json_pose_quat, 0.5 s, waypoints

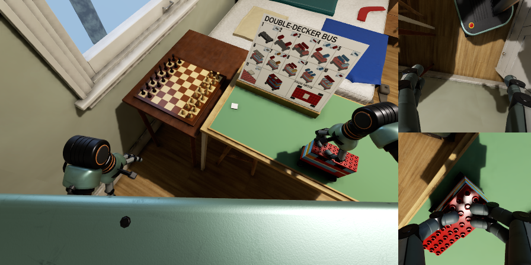R 382 -461 141, 3 -5 -100, 96 29 1, 15, tips 0 -17 129, 12 15 130, -12 15 131. L 258 257 152, 0 0 -100, -93 36 0, 126, tips 0 75 145, 12 -74 147, -12 -74 147. Base. Camera 115 0 772, 46 1 -89, 2 -100 0
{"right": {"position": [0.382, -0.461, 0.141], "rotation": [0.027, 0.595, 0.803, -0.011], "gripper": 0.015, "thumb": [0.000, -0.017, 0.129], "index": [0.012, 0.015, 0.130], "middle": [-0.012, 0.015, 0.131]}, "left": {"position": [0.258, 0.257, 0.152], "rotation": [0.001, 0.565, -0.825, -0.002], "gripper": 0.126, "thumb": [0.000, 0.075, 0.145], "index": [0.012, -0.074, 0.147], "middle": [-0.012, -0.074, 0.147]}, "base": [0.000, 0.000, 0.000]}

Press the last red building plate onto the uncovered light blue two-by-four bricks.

{"right": {"position": [0.381, -0.461, 0.137], "gripper": 0.000, "thumb": [0.000, -0.012, 0.127], "index": [0.012, 0.011, 0.128], "middle": [-0.012, 0.012, 0.129]}}
